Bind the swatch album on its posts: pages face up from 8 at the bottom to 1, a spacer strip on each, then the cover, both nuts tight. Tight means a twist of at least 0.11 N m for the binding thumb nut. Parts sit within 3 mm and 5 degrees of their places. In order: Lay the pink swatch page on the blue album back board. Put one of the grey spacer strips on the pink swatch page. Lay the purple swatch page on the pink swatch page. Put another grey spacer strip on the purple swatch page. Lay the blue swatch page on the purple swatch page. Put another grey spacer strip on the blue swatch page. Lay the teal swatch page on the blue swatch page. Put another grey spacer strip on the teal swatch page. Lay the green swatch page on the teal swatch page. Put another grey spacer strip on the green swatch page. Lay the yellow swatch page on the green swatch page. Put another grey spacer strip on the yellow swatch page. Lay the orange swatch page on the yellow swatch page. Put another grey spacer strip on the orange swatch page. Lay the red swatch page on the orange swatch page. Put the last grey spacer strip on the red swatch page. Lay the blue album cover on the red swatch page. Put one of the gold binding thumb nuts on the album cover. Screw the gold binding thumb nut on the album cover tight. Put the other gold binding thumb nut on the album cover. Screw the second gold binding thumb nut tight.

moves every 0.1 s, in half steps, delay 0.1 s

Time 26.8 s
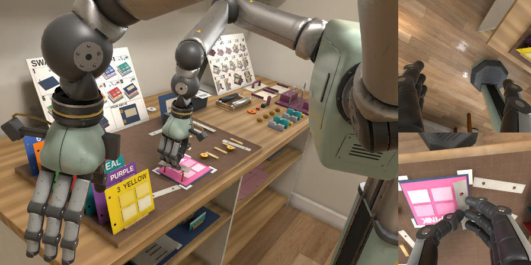C526 R503635478500600501440500420000t500491643i523509647m500507645r477506645e529529539 L469587354500600500517500599126t500576645i523426647m500426647r477426647e537483329

R501494502t500497502i500503501m500502501r500503502
hold
hold
R502500500m500501500
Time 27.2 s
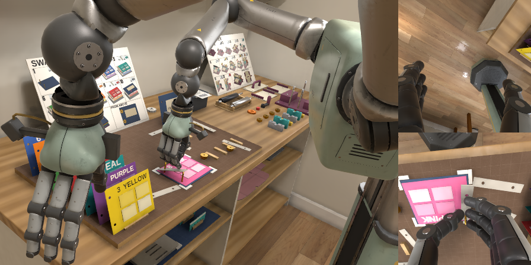C526 R503634478500600501440500420001t500490645i523509647m500509646r477509646e529529539 L469587353500600500517500599126t500576645i523426647m500426647r477426647e537483329

hold
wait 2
R499490504
R489478510
R470458519
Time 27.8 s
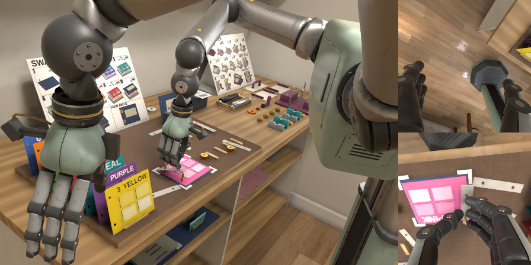C526 R503633479500600501440501420002t500489645i523510647m500509646r477509647e530529539 L469587353500600500517500599126t500576645i523426647m500426647r477426647e537483329

R452442529
R437432538500498500500
R434432541
R449448531e504466491
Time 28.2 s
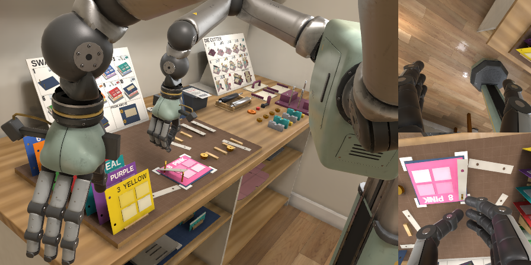C526 R492622484500600501440500420002t500489645i523510647m500509646r477509647e532522540 L469587353500600500517500599126t500576645i523426647m500426647r477426647e537483329

R467466519e501468486
R485482509e499482489
hold
R503498503500500500500
